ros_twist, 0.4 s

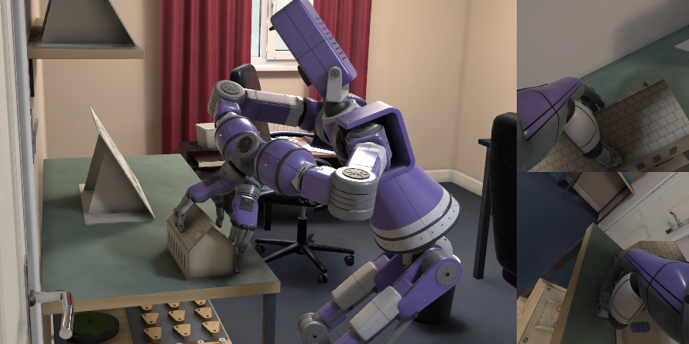R 396 187 825, 24 0 -97, 14 99 3, 0, tips 16 41 106, 19 51 108, 7 45 63, -10 43 55. L 498 217 915, 10 -16 -98, -98 -16 -7, 78, tips 14 1 124, 21 -92 125, 4 -92 125, -12 -93 122. Base. Camera 639 1829 1460, -17 -95 -25, -99 16 3

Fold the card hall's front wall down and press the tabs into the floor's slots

right_twist: {linear: {x: 0.004, y: -0.130, z: 0.084}, angular: {x: 0.00, y: 0.00, z: 0.00}}
right_gripper: {position: 0.025}
right_thumb: {thumb_x: -0.012, thumb_y: -0.083, thumb_z: 0.024}
right_index: {index_x: -0.014, index_y: 0.084, index_z: 0.021}
right_middle: {middle_x: 0.000, middle_y: -0.002, middle_z: 0.017}
right_ring: {ring_x: -0.001, ring_y: -0.006, ring_z: 0.018}
left_twist: {linear: {x: -0.002, y: 0.014, z: 0.135}, angular: {x: 0.00, y: 0.00, z: 0.00}}
left_gripper: {position: 0.087}
left_thumb: {thumb_x: 0.000, thumb_y: 0.047, thumb_z: 0.002}
left_index: {index_x: 0.000, index_y: -0.031, index_z: -0.001}
left_middle: {middle_x: -0.003, middle_y: -0.051, middle_z: 0.000}
left_ring: {ring_x: 0.000, ring_y: -0.039, ring_z: 0.000}
cmd_vel: {linear: {x: 0.001, y: 0.000}, angular: {z: -0.002}}
